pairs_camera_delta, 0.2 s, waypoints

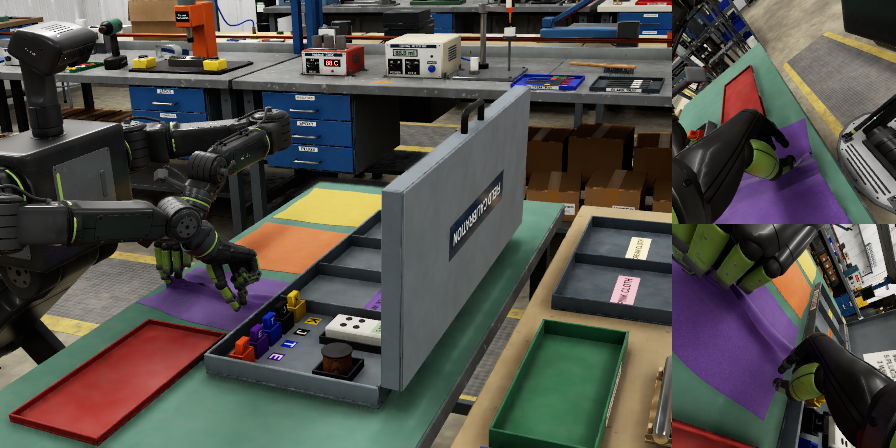R -179 142 1536, 28 93 22, 44 -33 83, 1, tips 15 35 125, 16 58 126, 6 44 74, -10 40 66, -21 39 59. L -322 102 1643, -3 93 38, 44 -33 84, 5, tips 15 -33 124, 16 -62 125, 6 -43 74, -10 -40 66, -21 -39 59. Base. Camera 679, -5 -94 -34

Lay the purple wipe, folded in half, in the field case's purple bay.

R: position x=-3 y=+5 z=-4 rotation rx=+0.0 ry=+0.0 rz=+0.1 grip=-1 thumb thumb_x=+0 thumb_y=+0 thumb_z=+0 index index_x=+0 index_y=+0 index_z=+0 middle middle_x=+0 middle_y=+0 middle_z=+0 ring ring_x=+0 ring_y=+0 ring_z=+0 little little_x=+1 little_y=+0 little_z=-1 | L: position x=-9 y=+11 z=-11 grip=-2 thumb thumb_x=+0 thumb_y=-2 thumb_z=+0 index index_x=+0 index_y=+3 index_z=+0 middle middle_x=+0 middle_y=+0 middle_z=+0 little little_x=+0 little_y=+0 little_z=+0 | base forward=+0 left=+0 turn_left=+0.0
